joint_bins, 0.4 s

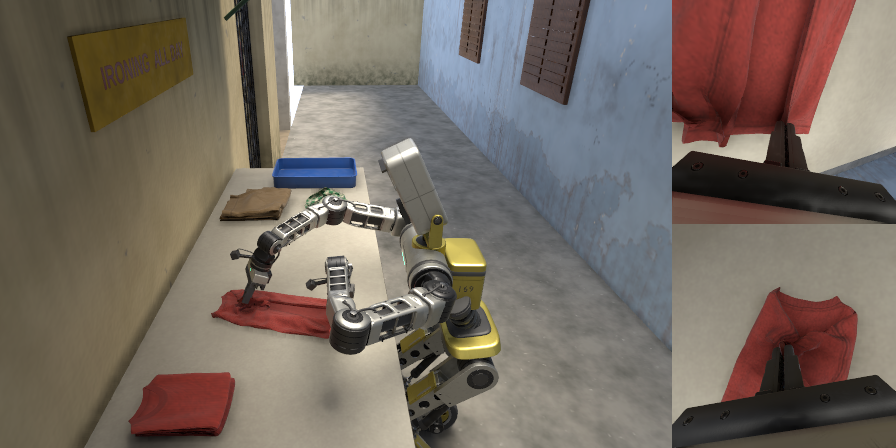R joints 103 2 -103 57 -88 66 39, 613 38 51, 41 14 -90, 32 -95 0, 4. L joints 102 41 -94 129 -76 67 76, 306 45 29, -6 -35 -93, -15 -92 36, 2. Torso joints 231. Base. Camera 286 1227 923, 3 -89 -45, -100 -3 -1

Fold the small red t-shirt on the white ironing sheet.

126 127 128 127 127 126 123 13 125 130 127 127 128 126 125 0 128 128 128 128
